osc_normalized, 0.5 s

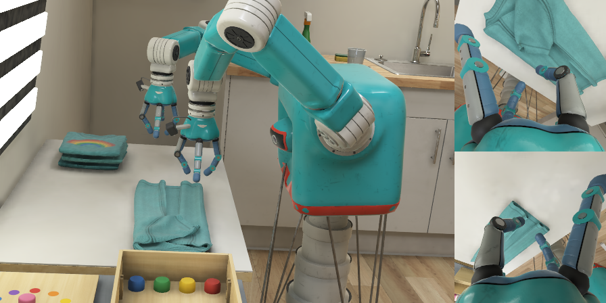R 456 -160 892, 0 -1 -100, -100 1 0, 29, tips 0 -21 123, 94 0 110, 0 21 123, -96 0 108. L 347 149 888, 0 0 -100, 100 -1 0, 28, tips 0 21 123, 94 0 111, 0 -21 124, -96 0 109. Base. Camera 356 1565 1343, -5 -96 -28, -100 3 8

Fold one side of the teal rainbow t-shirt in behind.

[0.002, 0.002, 0.003, 0.000, 0.000, 0.000, 0.55, 0.000, 0.000, 0.000, 0.000, 0.000, 0.000, 0.000, 0.000, 0.000, 0.000, 0.000, 0.000, 0.000, -0.002, 0.000, 0.000, 0.000, 0.000, 0.55, 0.000, 0.000, 0.000, 0.000, 0.000, 0.000, 0.000, 0.000, 0.000, 0.000, 0.000, 0.000, 0.002, 0.017, -0.088]
